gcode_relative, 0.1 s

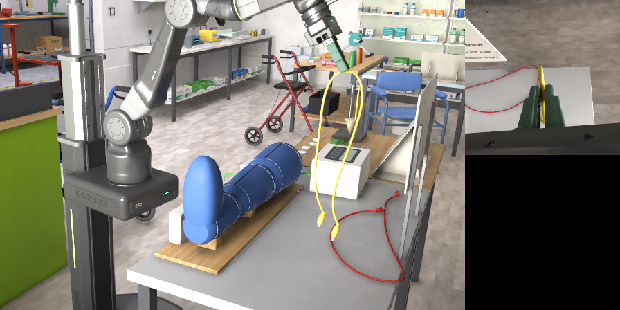R 764 30 561, 53 12 -84, 22 -98 0, 5. Base. Camera 1260 -1122 737, -54 78 -31, 81 58 3

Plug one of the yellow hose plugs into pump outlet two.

G91 G1 X0.0 Y0.0 Z0.0 A0.0 B0.0 C0.0 S0.0
